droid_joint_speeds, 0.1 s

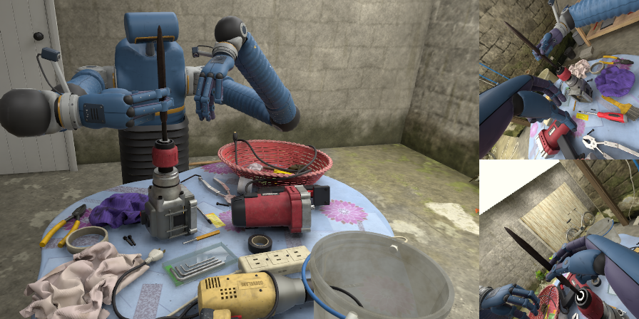R joints 110 4 -22 17 113 -82 14, 1051 -32 1052, -53 85 1, 85 53 2, 9, tips 14 29 144, 25 53 142, 7 53 142, -9 35 57. L joints 101 28 -45 92 61 -87 20, 898 98 970, 14 -8 -99, -85 50 -17, 46, tips 15 -11 144, 23 -71 142, 6 -72 142, -9 -31 70. Torso joints 101. Camera 1753 -85 1203, -88 28 -38, 28 96 4

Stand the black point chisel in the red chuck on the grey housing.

[0.01, -0.01, 0.01, -0.07, 0.00, -0.01, -0.05, 1.00, 0.000, 0.000, 0.000, 0.000, 0.000, 0.000, 0.000, 0.000, 0.000, 0.000, 0.000, 0.000, 0.00, 0.00, 0.00, 0.00, 0.00, 0.00, 0.00, 0.61, 0.000, 0.000, 0.000, 0.000, 0.000, 0.000, 0.000, 0.000, 0.000, 0.000, 0.000, 0.000, 0.000]
